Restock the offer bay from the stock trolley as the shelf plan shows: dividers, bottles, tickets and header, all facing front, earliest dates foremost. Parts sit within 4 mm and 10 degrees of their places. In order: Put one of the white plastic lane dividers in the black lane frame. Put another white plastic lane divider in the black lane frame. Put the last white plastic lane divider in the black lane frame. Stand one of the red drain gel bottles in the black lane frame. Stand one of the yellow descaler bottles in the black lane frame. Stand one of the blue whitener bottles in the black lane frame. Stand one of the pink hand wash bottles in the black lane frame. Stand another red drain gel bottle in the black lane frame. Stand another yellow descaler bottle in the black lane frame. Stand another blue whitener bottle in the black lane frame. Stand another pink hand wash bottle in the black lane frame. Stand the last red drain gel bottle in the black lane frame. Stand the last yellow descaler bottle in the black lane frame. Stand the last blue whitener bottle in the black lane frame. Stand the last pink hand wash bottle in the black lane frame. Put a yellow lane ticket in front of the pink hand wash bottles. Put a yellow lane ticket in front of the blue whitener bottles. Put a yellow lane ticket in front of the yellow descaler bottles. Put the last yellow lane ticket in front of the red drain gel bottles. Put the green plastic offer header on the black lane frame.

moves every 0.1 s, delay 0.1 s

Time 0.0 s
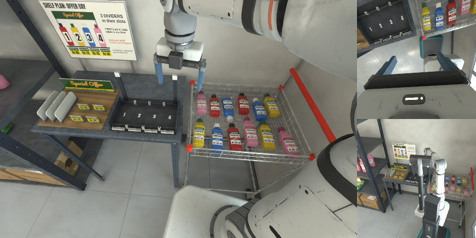C552 R498580346506600502596495472110e541513263

hold
B498500502
B492500508
B484500518
B477499530
B470499541
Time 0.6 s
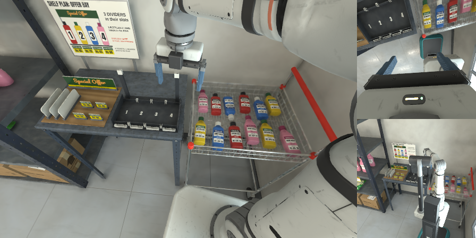C552 R498580346506600502596495472110e541513263

R499500500 B462499551
R499500499 B456498561
B451498569
R499499499 B448498577
B446496586
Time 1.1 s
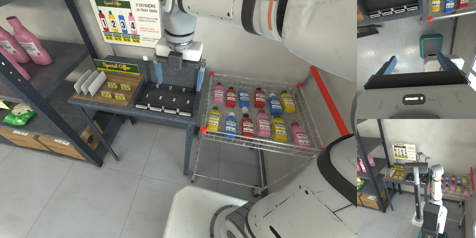C552 R498580346506600502596495472110e542513265

B445495591
B445494592
B446493591
B449492586
B452493581
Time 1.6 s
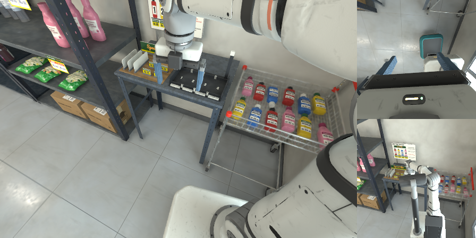C552 R498579346506600503596495472110e541513263

B455490569
B461490556
B470492545
R498503505 B475490526
R503501502 B481488508
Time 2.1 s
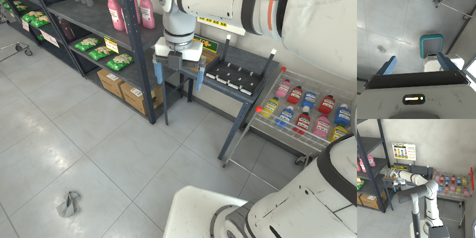C552 R498580346506600502596494472110e542513262

B489488501
B496488499
B501488503
B507488512
B512489522
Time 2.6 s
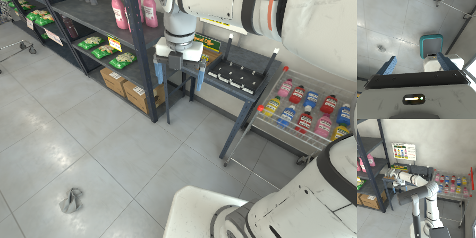C552 R498580346506600503596495472110e541513263

B518489535
B524490549
B529492563
R499500499 B534493575
B538495584
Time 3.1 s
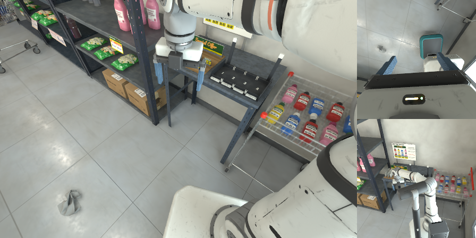C552 R498580346506600502596495472110e541513263

B542497592
B546499598
B550501602
B554503606
R499500501 B556506609
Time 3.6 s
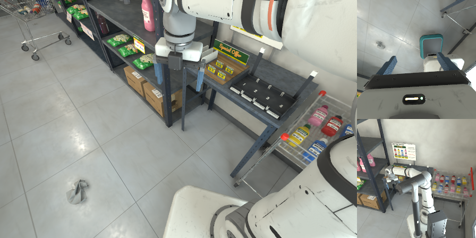C552 R498580346506600503596495472110e541513263

R499500501500499500500 B558507608
B560510606
R500500499 B561512601
B560513595
R500501501 B556511589
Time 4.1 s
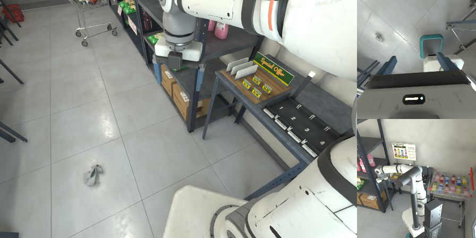C552 R498580345506600502596495473110e542513261

B556514579
B555517563
B550513553
R503498496 B547513547
B546516537
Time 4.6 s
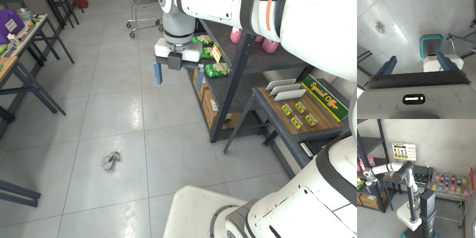C552 R497579346506600503596495473110e540513264

R497503506499501500500 B540515535
B535514532
B531516525
B526517520
R499501502 B520516516
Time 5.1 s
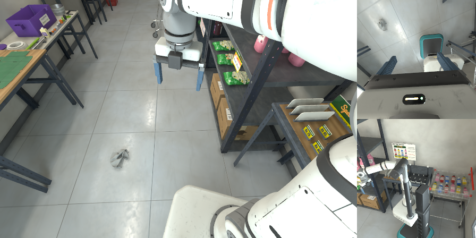C552 R498580346506600502596495472110e541513262

R503498498 B514517509
B508518501
R499501501
hold
hold
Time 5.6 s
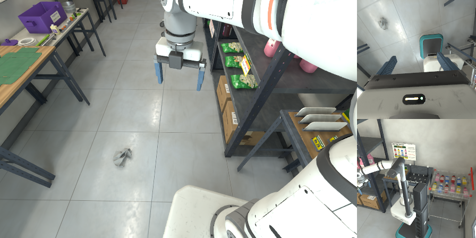C552 R498580346506600502596495472110e541513263

hold
hold
hold
hold
hold
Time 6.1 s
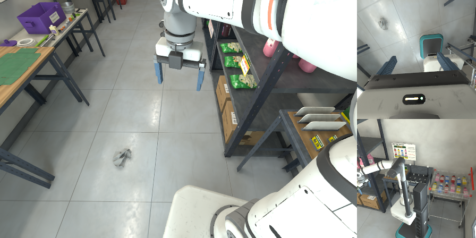C552 R498580346506600502596495472110e541513263

R507502501500500500460 B500500500
R517505502500501500460
R533511505500502500460
R545515503500504500460
R555518503500508500460
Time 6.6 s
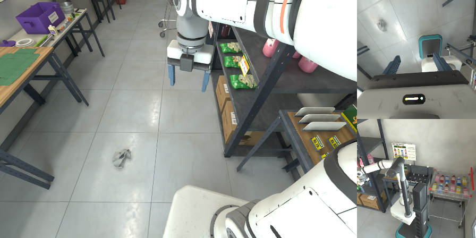C552 R510584347505600502595495470080e543512261

R562520507500512500460
R563521507500515499460
R562521505500516499462
R562521505500516499500
R564522507500517499500
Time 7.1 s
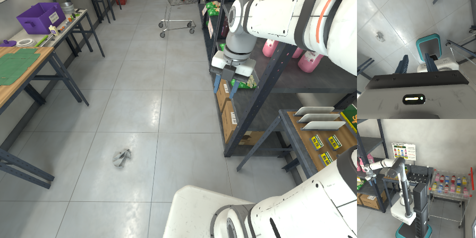C552 R542595351505600500585496447035e545512261

R564521507500517499500
R564521507500517499500
R564521507500517499500
R564522507500517499500
R564522506500516499500
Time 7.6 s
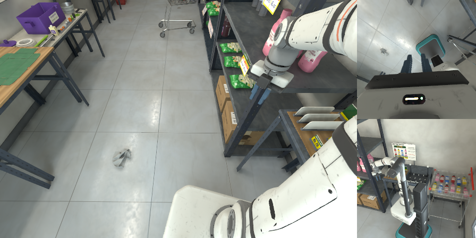C552 R575606355505600499565496424024e551514272

R564522506500516498500
R565522506500517498500
R565522506500517499500
R565522506500517499500
R564521507500517499500
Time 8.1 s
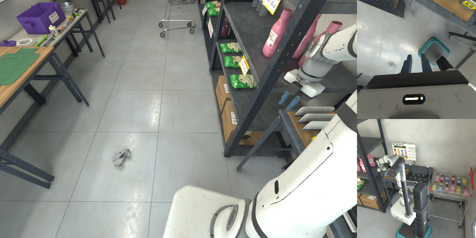C552 R609617358505600497539495408024e566520286

R564521507500517499500
R564522506500517499500
R564523505500517499500
R563523506500516499500
R563522507501514499500
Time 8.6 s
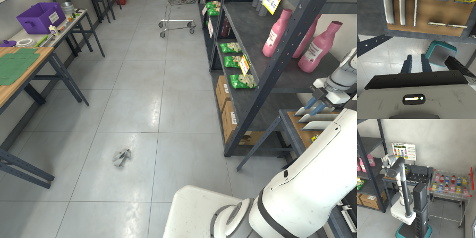C552 R643628361504600495510495401024e586532298

R561521507501511499500
R553520506500508499500
R542521505
R528521504500502499500
R516521502
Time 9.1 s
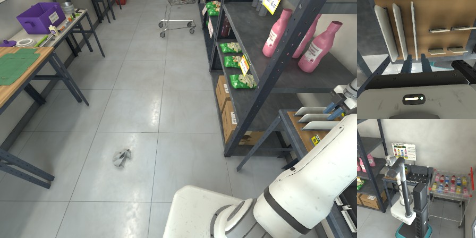C552 R668640364503600495498495400024e603548305

R507516500
R502511500
R500506500
hold
hold
